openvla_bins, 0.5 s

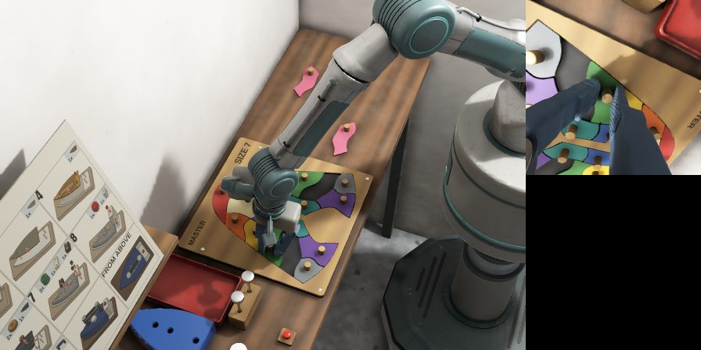R 7 147 1565, -5 61 79, -95 -26 15, 20. Camera 1336, -5 -63 -78

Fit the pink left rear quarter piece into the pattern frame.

127 118 116 128 128 128 57
